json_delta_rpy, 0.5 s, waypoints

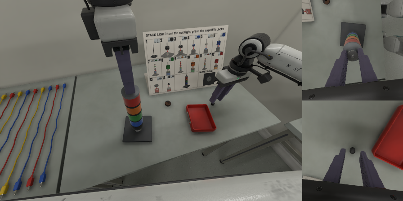R 465 -351 46, 0 0 -100, -26 97 1, 34. L 364 31 273, 0 0 -100, -99 -17 0, 25. Base. Head -5 52. Camera 145 -7 481, 61 -5 -79, -9 -100 0

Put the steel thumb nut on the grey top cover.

{"right": {"position": {"x": 0.1, "y": 0.1, "z": 0.3}}, "left": {"rotation": {"roll": 0.0, "pitch": 0.1, "yaw": -31.1}, "grip": 0.15}, "head": {"pan": 0.1, "tilt": 0.0}}
